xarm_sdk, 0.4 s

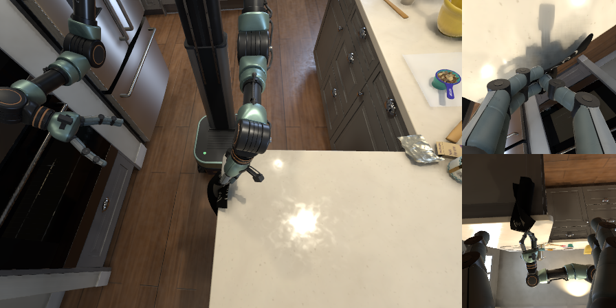R 549 -202 1074, 1 72 -69, -100 1 0, 126, tips 0 -75 146, 12 74 147, -12 74 147. L 620 167 967, 7 -30 -95, 78 -57 24, 0, tips 0 9 146, 12 -2 148, -12 -3 146. Camera 859 242 1586, -47 -11 -88, -6 99 -9
right.set_servo_cartesian([548.5, -202.1, 1074.1, -179.7, 46.3, -90.1])
right.set_gripper_position(850)
right.move_thumb(0.0, -74.9, 145.6)
right.move_index(11.5, 73.6, 146.7)
right.move_middle(-11.5, 73.6, 146.7)
left.set_servo_cartesian([620.1, 166.8, 966.8, 165.9, 11.3, 50.9])
left.set_gripper_position(0)
left.move_thumb(0.0, 8.8, 145.5)
left.move_index(11.5, -2.4, 147.7)
left.move_middle(-11.5, -3.4, 146.0)

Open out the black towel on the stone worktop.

right.set_servo_cartesian([548.6, -202.1, 1074.1, -179.7, 46.3, -90.1])
left.set_servo_cartesian([619.6, 193.7, 964.4, 166.7, 10.5, 51.6])
left.move_thumb(0.0, 1.9, 142.5)
left.move_index(11.5, 4.9, 144.6)
left.move_middle(-11.5, 0.3, 145.1)
